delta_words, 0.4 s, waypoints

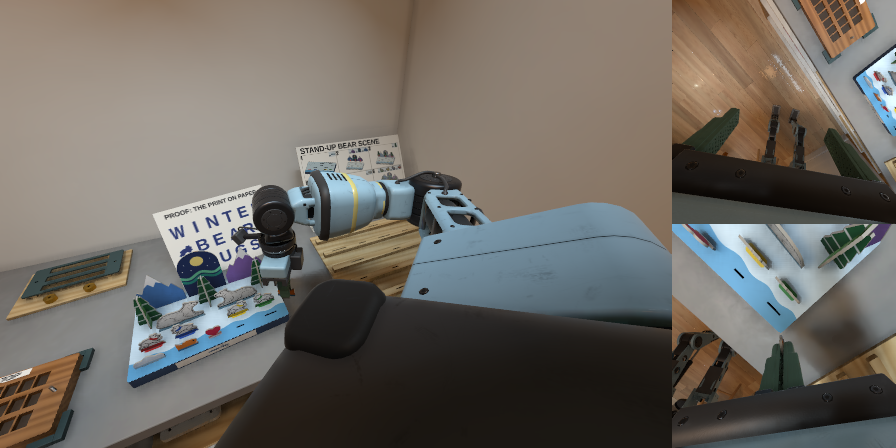R -112 441 390, 0 100 0, 4 0 100, 2. L -429 211 -13, 0 100 0, 45 0 89, 110. Base. Head -63 34. Camera 541, 0 56 83, 100 0 0

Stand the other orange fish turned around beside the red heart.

R left 84 down 17 near 30 ccw 25 close 2 L right 0 tipaway 0 B500500500
